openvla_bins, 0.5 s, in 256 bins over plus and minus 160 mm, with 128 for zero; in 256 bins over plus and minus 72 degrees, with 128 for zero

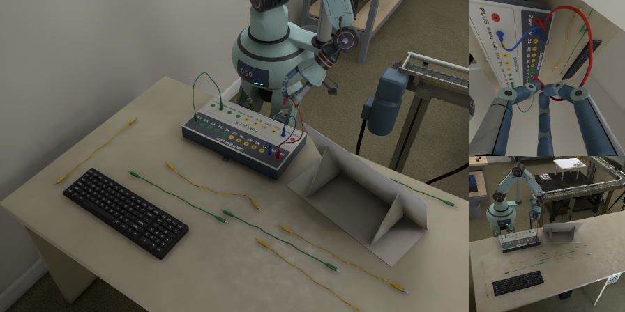R 166 -190 1409, -64 61 46, -61 -5 -79, 7, tips 0 -20 149, 7 -2 141, -7 -2 141. Base. Camera 1147, 0 -70 -71

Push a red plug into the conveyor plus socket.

157 167 199 103 143 151 19 128 128 128 128 128 128 128 128 128 128 128 128
